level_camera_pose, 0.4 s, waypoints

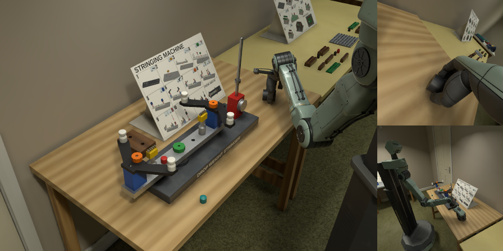R 368 875 1411, 0 100 0, 20 0 98, 35, tips 24 25 149, 31 79 149, 9 79 147, -14 52 67. Base. Camera 895, 0 59 81, 100 -1 0
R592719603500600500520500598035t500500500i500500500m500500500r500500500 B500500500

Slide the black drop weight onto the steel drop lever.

R592719602500600500520500598039t500498500i500502500m500501500
